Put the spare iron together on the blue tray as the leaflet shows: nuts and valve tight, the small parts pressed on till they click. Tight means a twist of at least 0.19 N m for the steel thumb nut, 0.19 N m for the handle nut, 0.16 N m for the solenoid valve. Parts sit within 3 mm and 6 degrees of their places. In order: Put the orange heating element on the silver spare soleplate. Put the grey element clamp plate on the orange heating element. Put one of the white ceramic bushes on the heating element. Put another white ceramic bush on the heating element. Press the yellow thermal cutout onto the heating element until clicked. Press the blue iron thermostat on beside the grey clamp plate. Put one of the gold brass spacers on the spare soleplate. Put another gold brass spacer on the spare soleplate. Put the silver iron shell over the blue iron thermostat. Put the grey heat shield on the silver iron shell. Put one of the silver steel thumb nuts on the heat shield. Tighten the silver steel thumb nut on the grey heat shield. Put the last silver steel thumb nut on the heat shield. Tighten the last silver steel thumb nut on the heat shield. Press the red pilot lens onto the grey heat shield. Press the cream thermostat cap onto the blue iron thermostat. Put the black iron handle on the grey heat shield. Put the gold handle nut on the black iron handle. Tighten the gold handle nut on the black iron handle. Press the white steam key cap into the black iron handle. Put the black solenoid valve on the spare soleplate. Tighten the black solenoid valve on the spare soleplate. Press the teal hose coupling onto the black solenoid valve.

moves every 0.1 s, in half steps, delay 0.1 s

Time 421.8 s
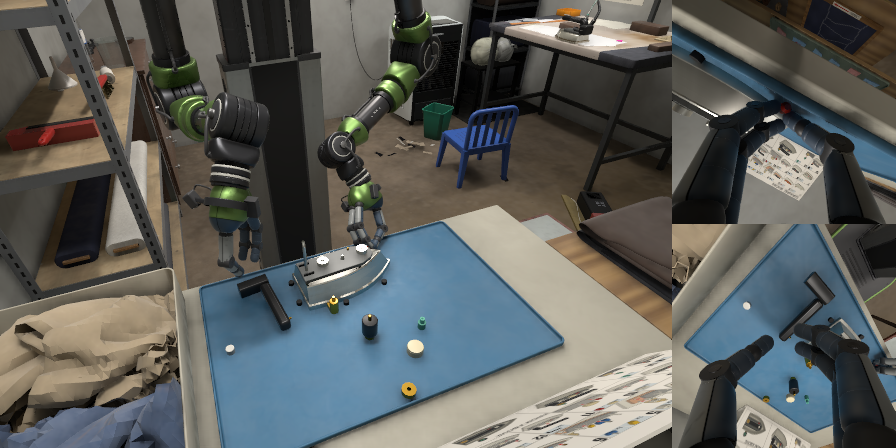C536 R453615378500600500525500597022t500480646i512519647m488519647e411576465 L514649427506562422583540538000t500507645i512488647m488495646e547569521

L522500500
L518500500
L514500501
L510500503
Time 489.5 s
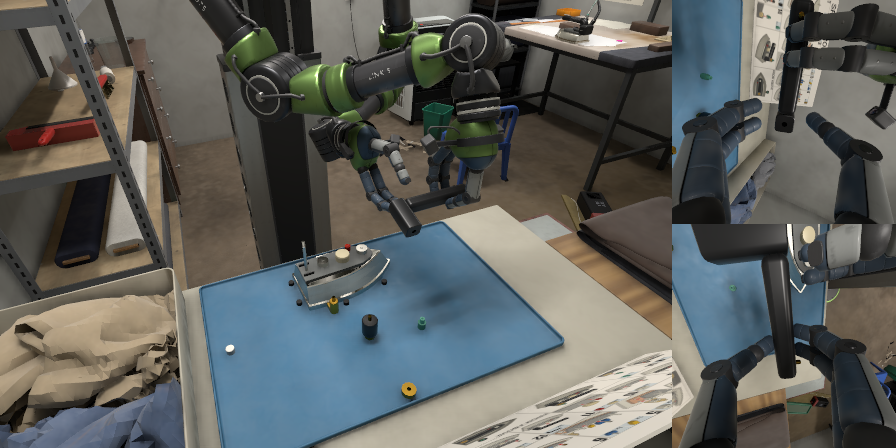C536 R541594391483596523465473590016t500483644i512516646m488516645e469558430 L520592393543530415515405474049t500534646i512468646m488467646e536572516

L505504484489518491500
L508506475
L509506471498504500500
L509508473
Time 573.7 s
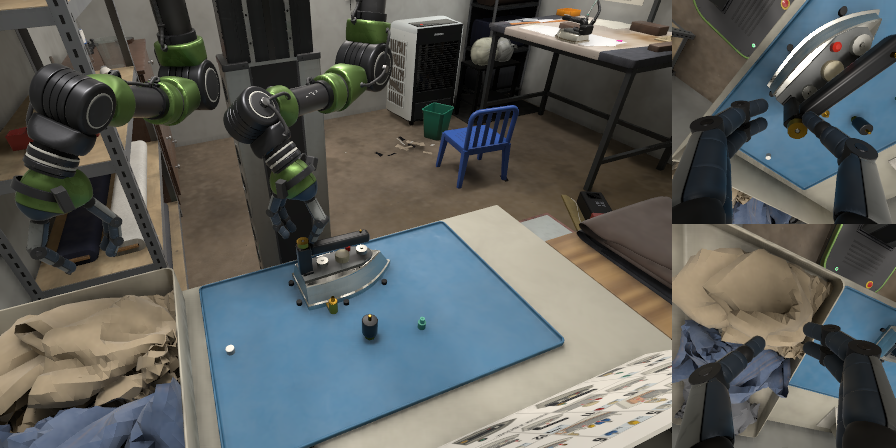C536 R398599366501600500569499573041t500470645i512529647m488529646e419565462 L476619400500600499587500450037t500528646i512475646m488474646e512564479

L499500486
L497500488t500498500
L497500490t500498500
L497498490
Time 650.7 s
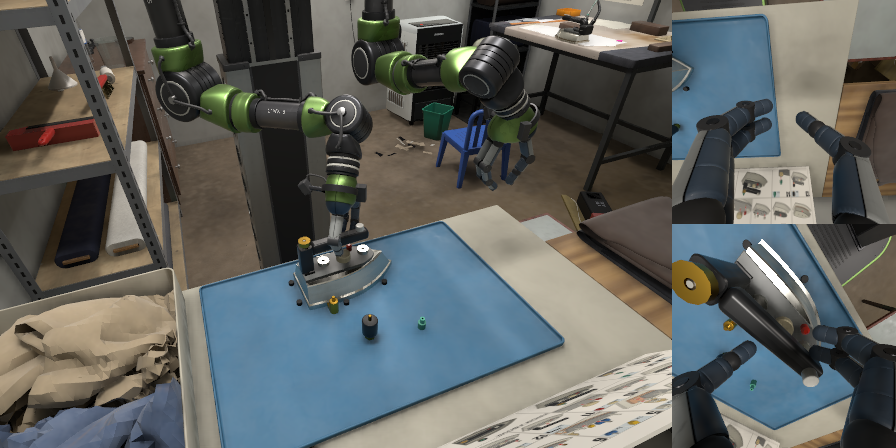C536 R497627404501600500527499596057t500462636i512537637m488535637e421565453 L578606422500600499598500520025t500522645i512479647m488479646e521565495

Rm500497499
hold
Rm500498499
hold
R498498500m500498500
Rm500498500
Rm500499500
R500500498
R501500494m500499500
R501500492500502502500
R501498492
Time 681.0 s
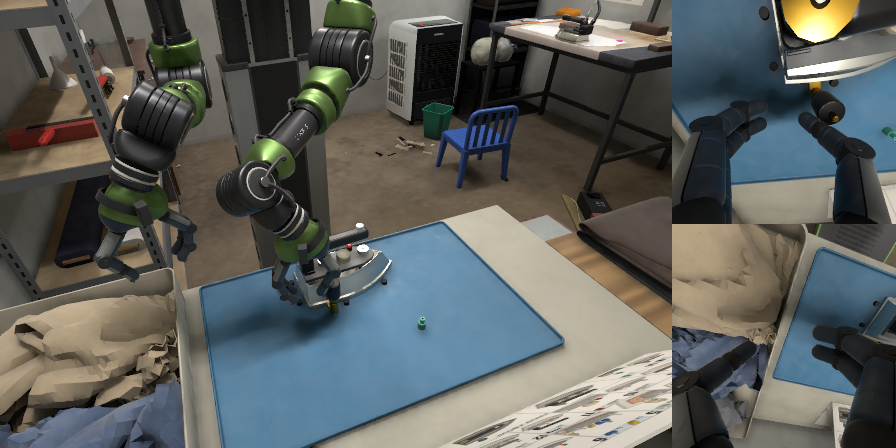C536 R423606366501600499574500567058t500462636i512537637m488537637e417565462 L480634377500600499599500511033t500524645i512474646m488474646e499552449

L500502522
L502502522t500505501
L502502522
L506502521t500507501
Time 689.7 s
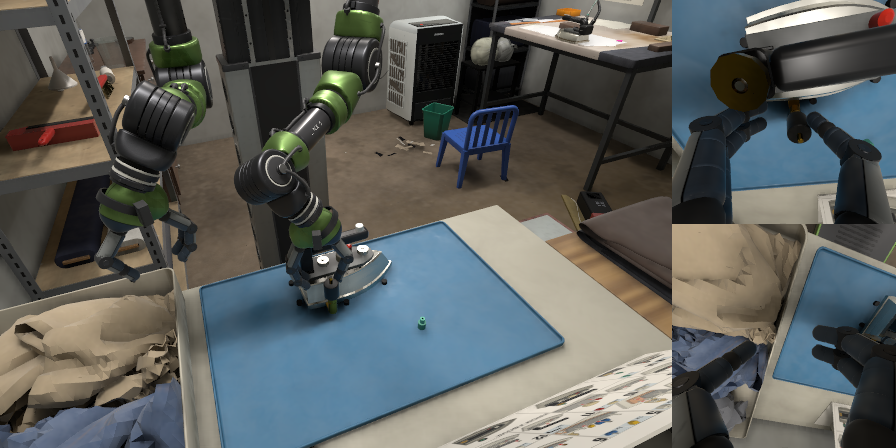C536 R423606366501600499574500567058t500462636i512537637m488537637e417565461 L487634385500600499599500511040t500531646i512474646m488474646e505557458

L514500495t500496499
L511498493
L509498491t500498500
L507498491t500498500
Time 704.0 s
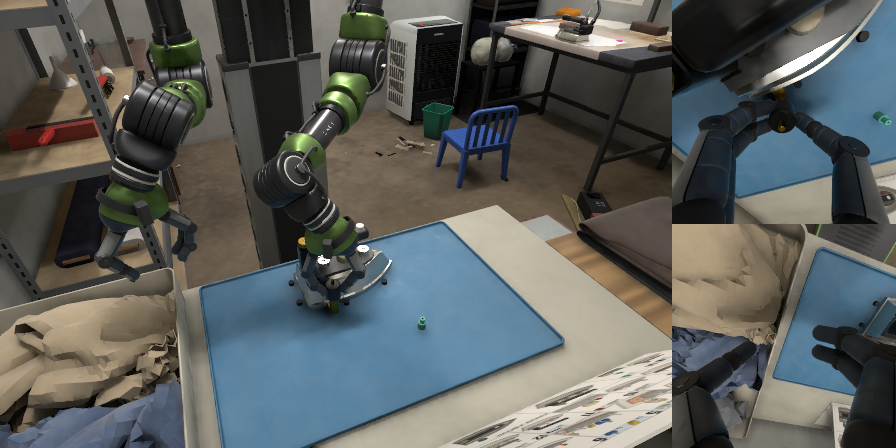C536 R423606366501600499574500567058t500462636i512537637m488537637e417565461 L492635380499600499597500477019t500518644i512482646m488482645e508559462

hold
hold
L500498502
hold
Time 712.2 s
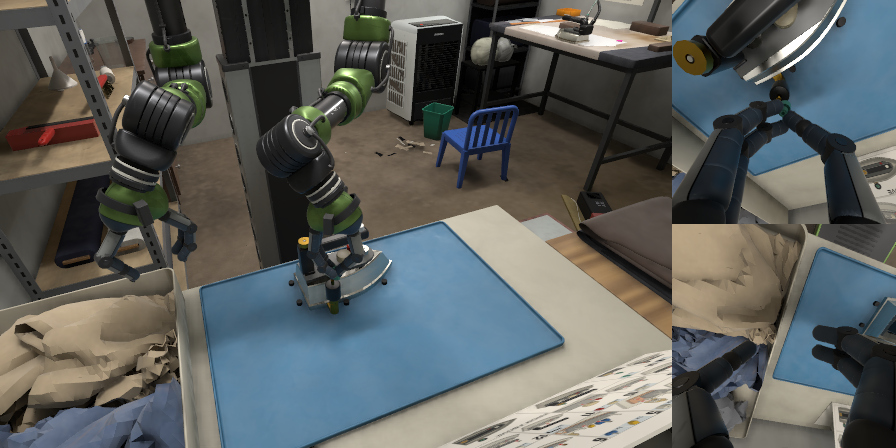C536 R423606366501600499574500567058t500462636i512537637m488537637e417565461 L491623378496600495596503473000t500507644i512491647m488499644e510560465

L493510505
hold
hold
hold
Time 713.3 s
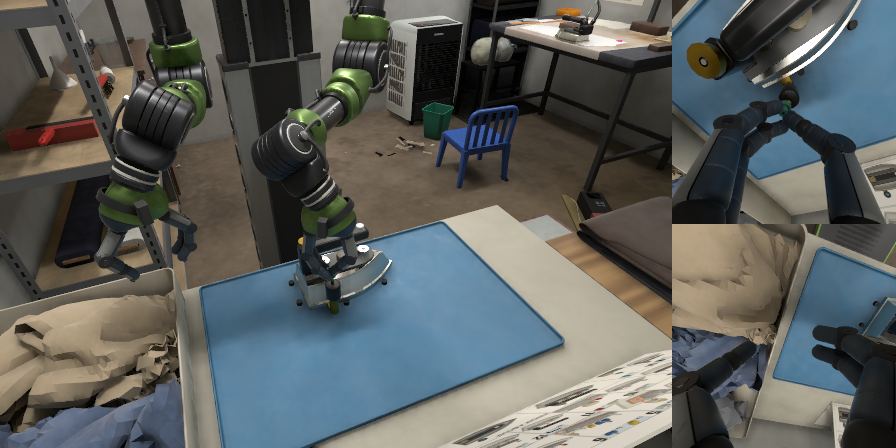C536 R423606366501600499574500567058t500462636i512537637m488537637e417565461 L491624379493600501596507473000t500507644i512491647m488499644e510560463

L510500501
hold
L502500504i500517492
hold
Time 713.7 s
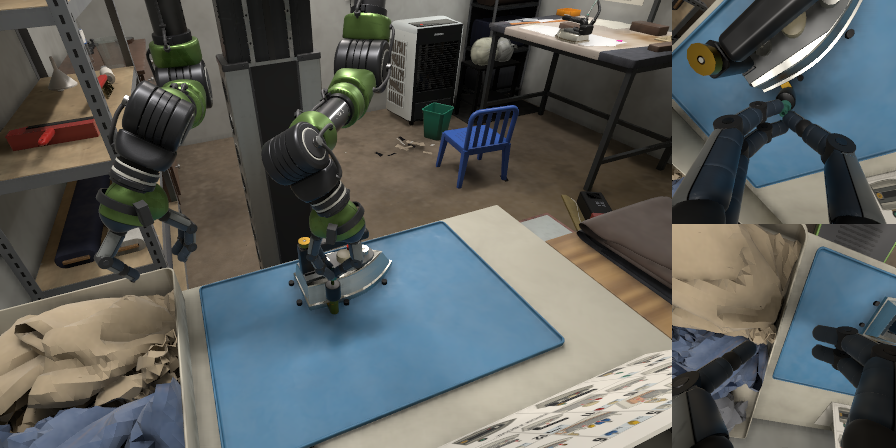C536 R423606366501600499574500567058t500462636i512537637m488537637e417565461 L492624379489599508596512474000t500507644i512491647m488499644e510559460

hold
hold
hold
hold
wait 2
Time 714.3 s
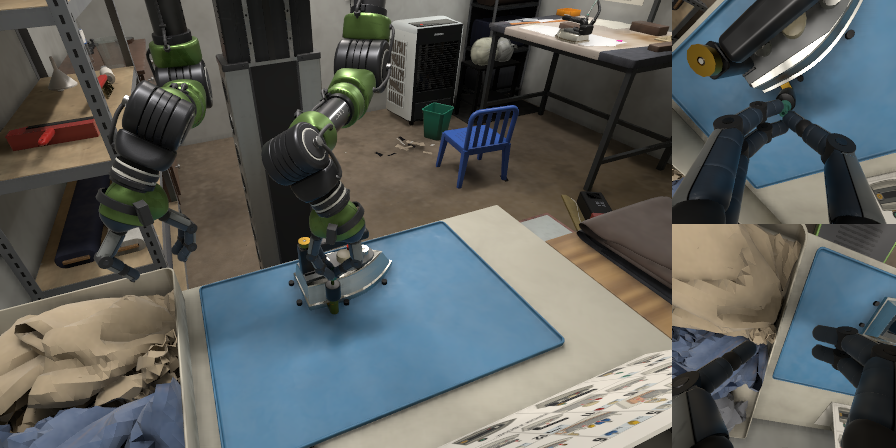C536 R423606366501600499574500567058t500462636i512537637m488537637e417565461 L492624379489599508596512474000t500507644i512491647m488499644e510559460

L500500502
L500502500
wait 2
L500500502
hold
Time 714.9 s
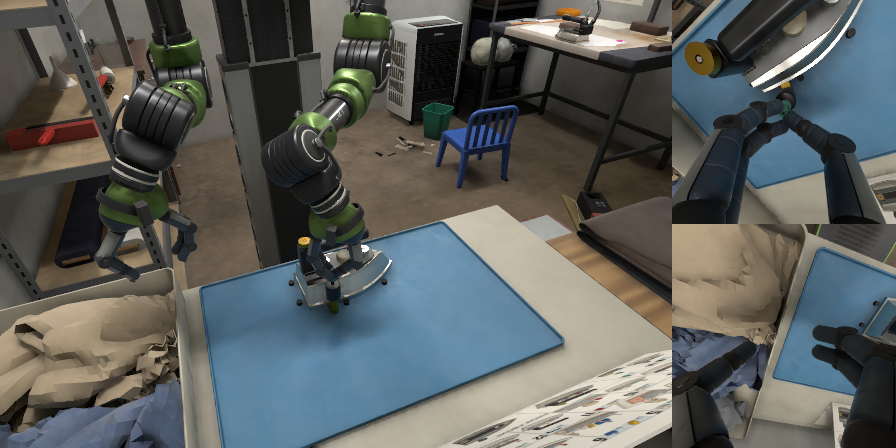C536 R423606366501600499574500567058t500462636i512537637m488537637e417565461 L492625378489599508596512474000t500507644i512491647m488499644e510559460

hold
Lt500490496i500517491
hold
hold
hold
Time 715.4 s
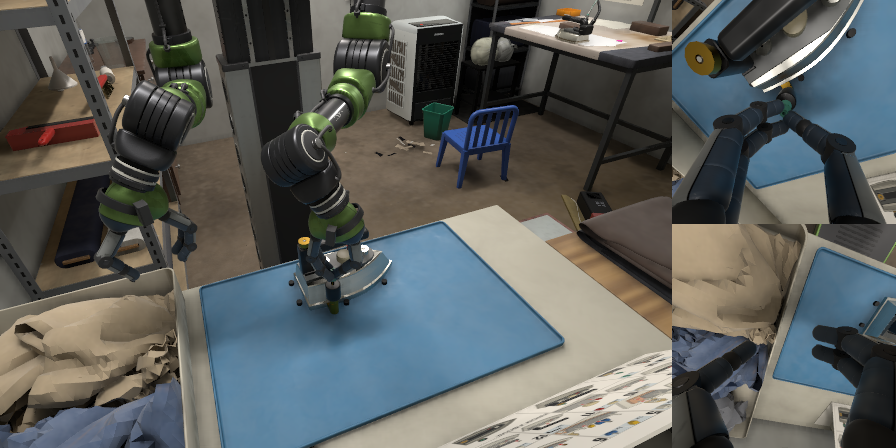C536 R423606366501600499574500567058t500462636i512537637m488537637e417565461 L492625378489599508596512474000t500508645i512492647m488499644e510559460

L500498504
L500500504
L500502504
L502504502
L502504502
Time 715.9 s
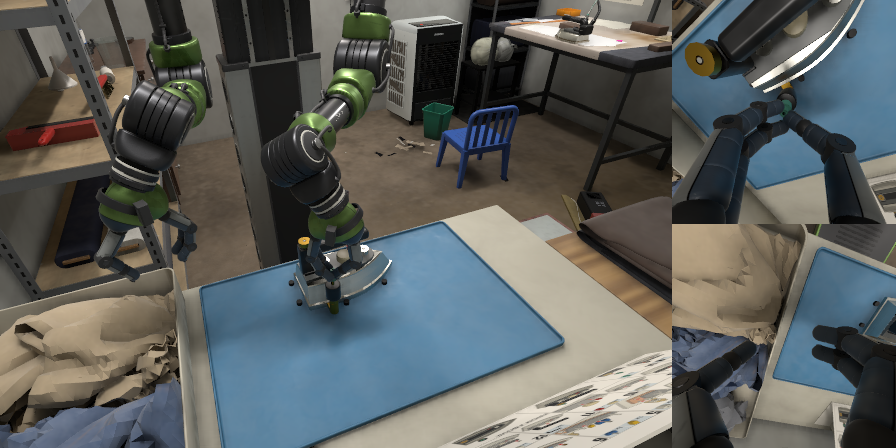C536 R423606366501600499574500567058t500462636i512537637m488537637e417565461 L492625379489599508596512474000t500508645i512492647m488499644e510559460

L502504502
L500504502
hold
hold
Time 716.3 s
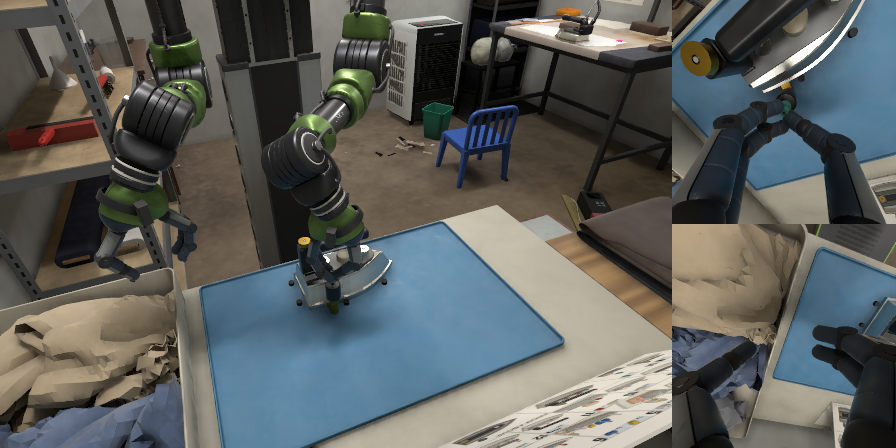C536 R423606366501600499574500567058t500462636i512537637m488537637e417565461 L492626378489599508596512474000t500508645i512492647m488499644e510559460

hold
hold
hold
hold
L502502504
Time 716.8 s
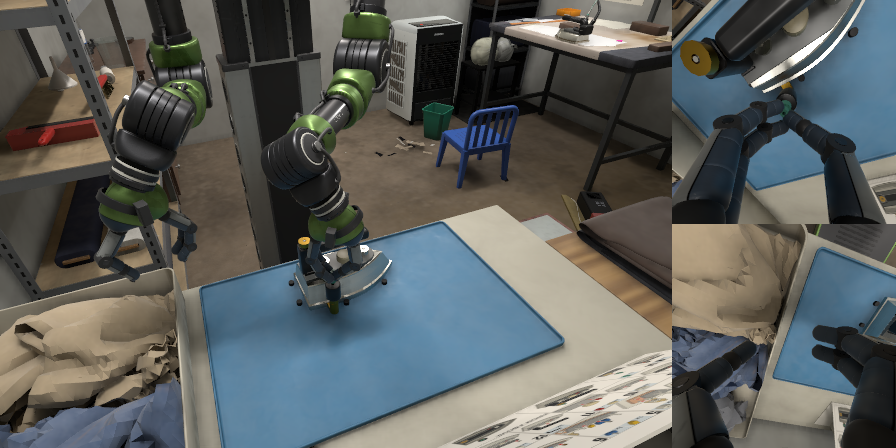C536 R423606366501600499574500567058t500462636i512537637m488537637e417565461 L492626378489599508596512474000t500508645i512492647m488499644e510559460

L504504504
L504506504
L502506504
L502508504
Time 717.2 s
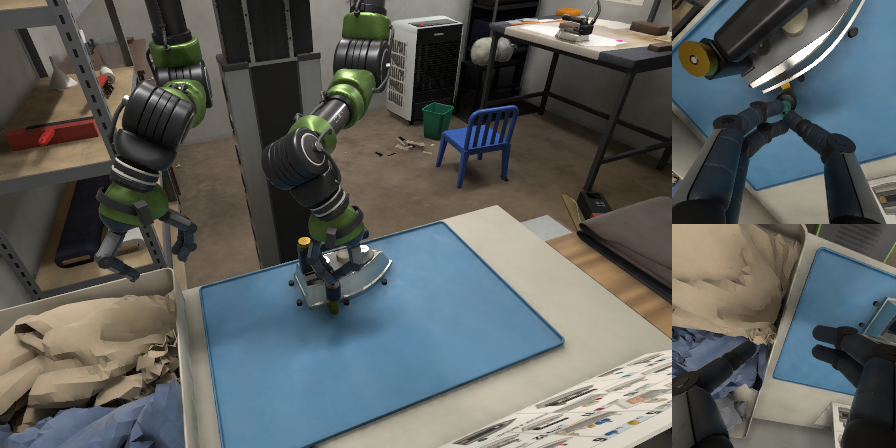C536 R423606366501600499574500567058t500462636i512537637m488537637e417565461 L492626379489599508596512474000t500507645i512491647m488499644e510559460

hold
hold
hold
L502506504
L502508504
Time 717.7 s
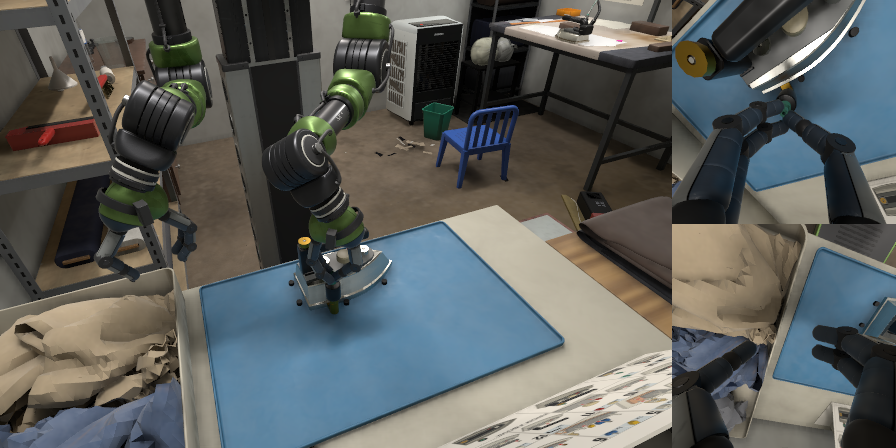C536 R423606366501600499574500567058t500462636i512537637m488537637e417565461 L492627379489599508596512474000t500507644i512491647m488499644e510559460

L502510504
L502510504
hold
hold
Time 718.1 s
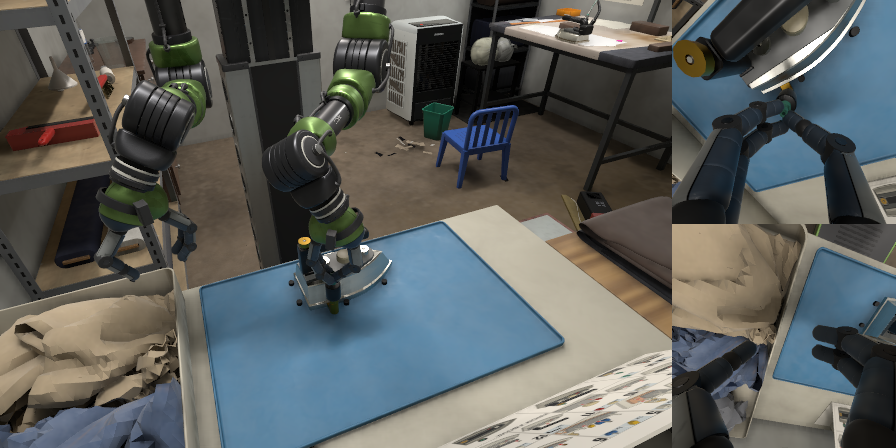C536 R423606367501600499574500567058t500462636i512537637m488537637e417565461 L492627379489599508596512474000t500507644i512491647m488499644e510559460

L502510504
L502512504
hold
hold
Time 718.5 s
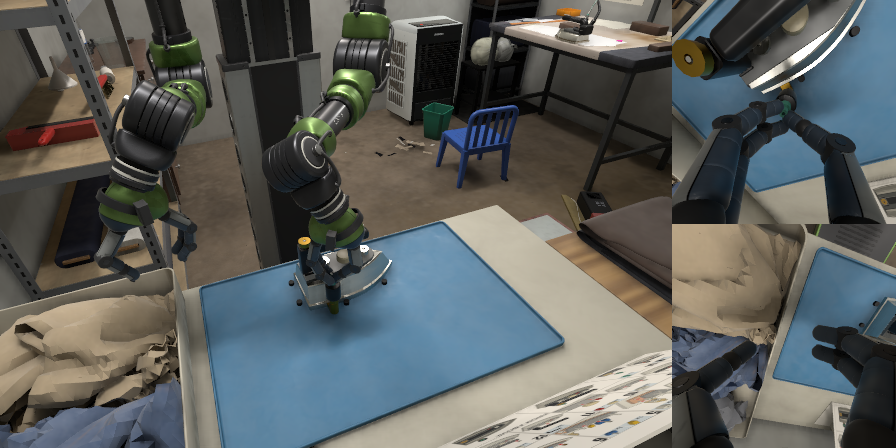C536 R423606366501600499574500567058t500462636i512537637m488537637e417565461 L492628378489599508596512474000t500507644i512491647m488499644e510558459

hold
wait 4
L502502504t500495498i500509496m500502499
L502500504t500501500i500501500m500501500
L504498504t500502500i500498500m500498500
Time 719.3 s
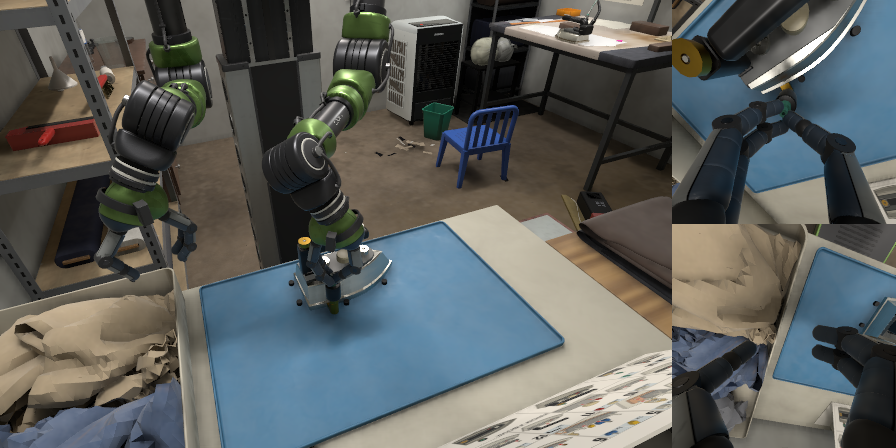C536 R423606366501600499574500567058t500462636i512537637m488537637e417565461 L492628379489599508596512474000t500508644i512491647m488499644e510559459

L504496504t500503500i500497500m500497500
L506484505t500504500i500497500m500496500
L509468507t500509500i500493499m500489501
L533452517t500511501i500491500m500486502
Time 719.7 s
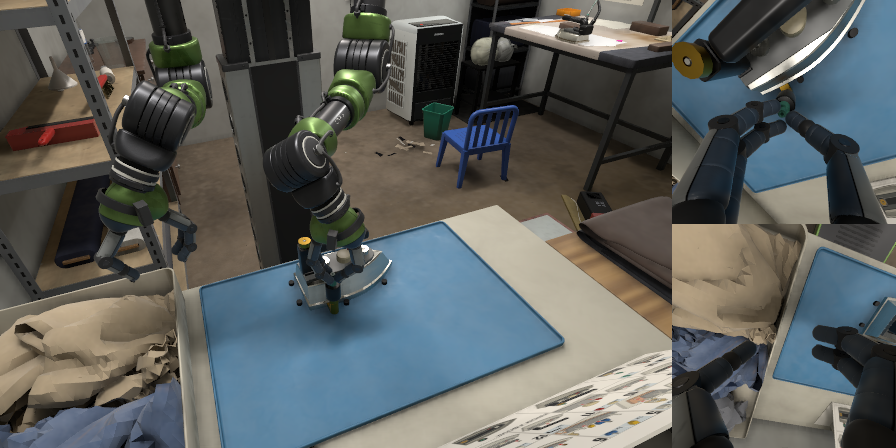C536 R423606366501600499574500567058t500462636i512537637m488537637e417565461 L493626379489599508596512474005t500513644i512486647m488494644e510559460

L562446530500496500500t500508501i500493500m500487502
L592454545498492498500m500491502
L609468554498490496500i500499500
L619478561497490494500t500501500
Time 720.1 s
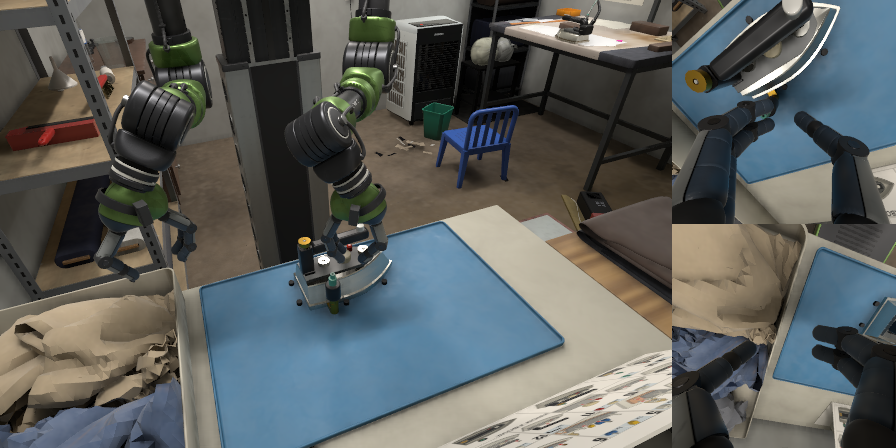C536 R423606366501600499574500567058t500462636i512537637m488537637e417565461 L506618385490599506597511477023t500520645i512480647m488481646e516562470

L621480563497490494500
L621478563497488494500
L621478561497488494500
L621482563499488494500
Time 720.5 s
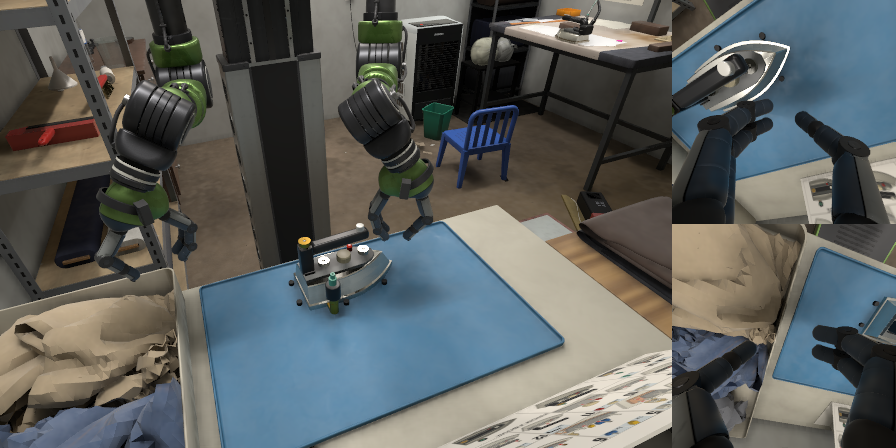C536 R423606367501600499574500567058t500462636i512537637m488537637e417565461 L528614396492600504598508484024t500521645i512480647m488481647e521565483

L618486565499488494500
L616486565497488494500
L617484561497488494500
L619482561497490494500
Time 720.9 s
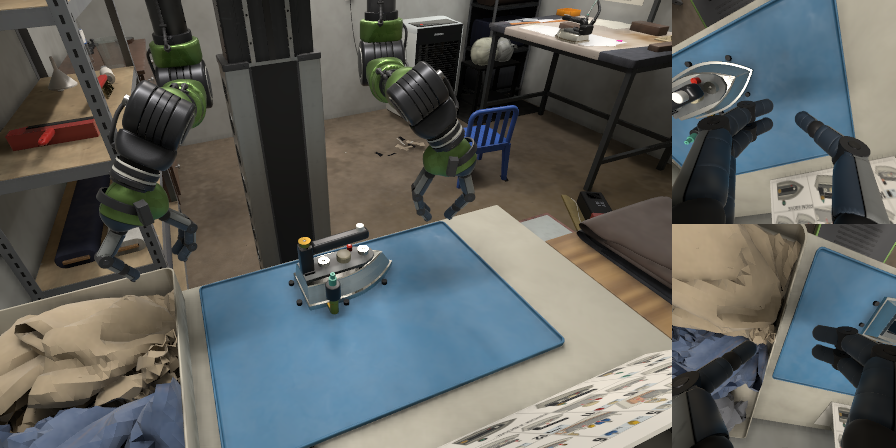C536 R423606366501600499574500567058t500462636i512537637m488537637e417565461 L551611408495600501600505492024t500521645i512480647m488481647e522565493

L619480559497490494500
L611482555497490494500
L598484547499490494500
L575488535499492494500
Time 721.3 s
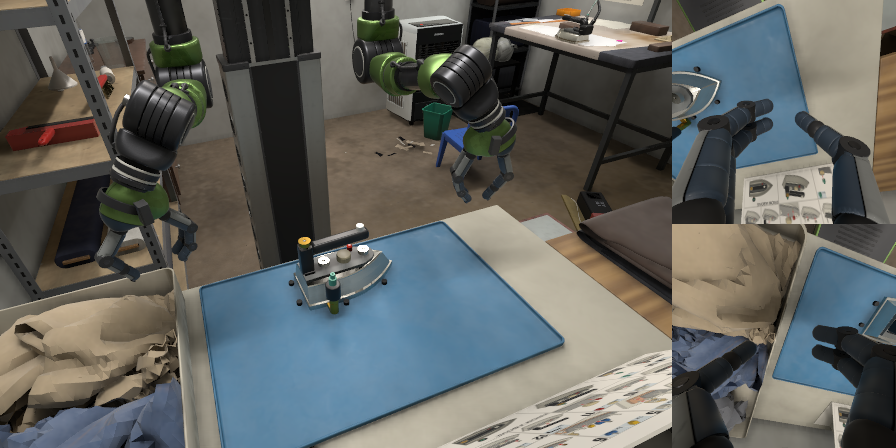C536 R423606367501600499574500567058t500462636i512537637m488537637e417565461 L568608416497600499600503497024t500521645i512480647m488481647e520565497

L552492525
L527496515
L511498507500498498500
hold
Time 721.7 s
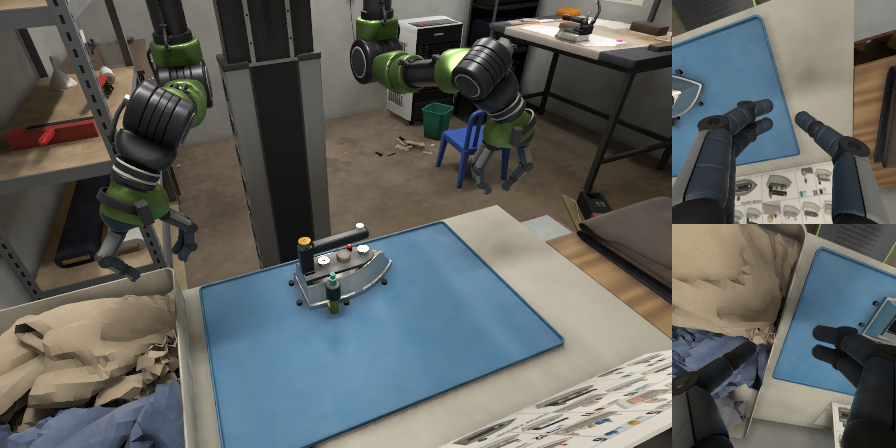C536 R423606366501600499574500567058t500462636i512537637m488537637e417565461 L575607419499600499600501499024t500521645i512480647m488481647e520565497

L500500502
hold
hold
hold
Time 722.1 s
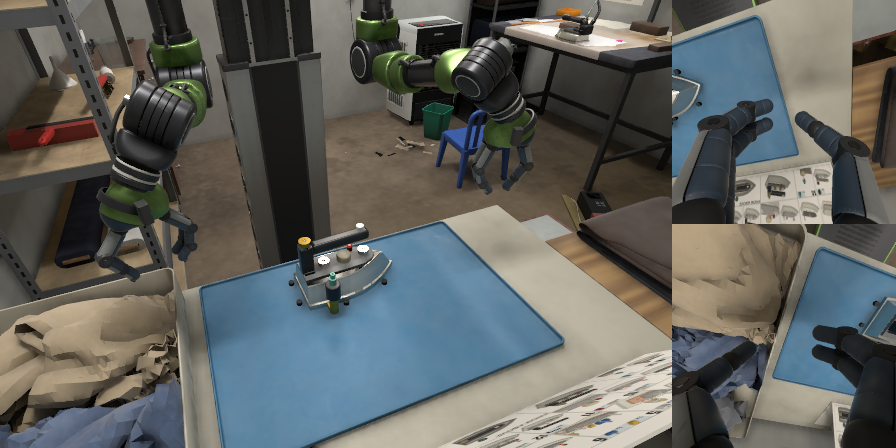C536 R423606366501600499574500567058t500462636i512537637m488537637e417565461 L575607420499600499600501500024t500521645i512480647m488481647e520565497

L498500502
hold
hold
hold
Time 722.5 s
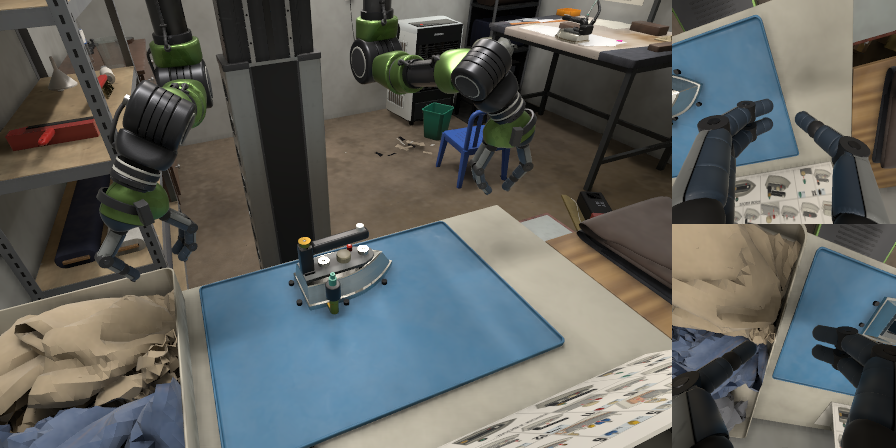C536 R423606366501600499574500567058t500462636i512537637m488537637e417565461 L575608420499600499600501500024t500521645i512480647m488481647e520565497

done
